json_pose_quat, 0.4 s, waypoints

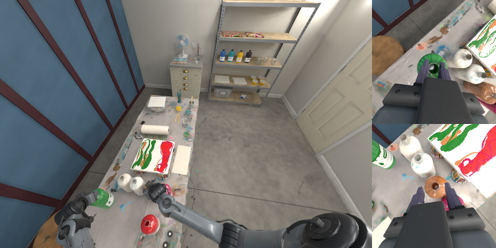R 543 5 242, 55 15 -82, 25 -97 0, 54. L 680 287 277, 56 -8 -82, -14 -99 0, 27. Base. Head -36 48. Camera 224 -46 1078, 54 -39 -74, -59 -81 0
{"right": {"position": [0.543, 0.005, 0.242], "rotation": [0.039, -0.946, -0.121, -0.297], "gripper": 0.054}, "left": {"position": [0.680, 0.287, 0.277], "rotation": [0.021, 0.952, -0.066, 0.297], "gripper": 0.027}, "base": [0.000, 0.000, 0.000], "head": [-0.628, 0.839]}

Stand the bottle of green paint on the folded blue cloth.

{"left": {"position": [0.681, 0.287, 0.279], "rotation": [0.021, 0.952, -0.067, 0.299], "gripper": 0.000}}
